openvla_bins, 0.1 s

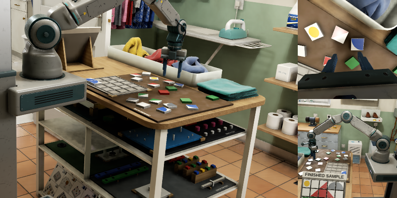R 106 -116 1920, -9 95 30, 97 15 -21, 57. Base. Camera 523, 8 -95 -30

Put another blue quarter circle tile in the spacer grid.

136 134 132 128 132 129 132 128 128 128
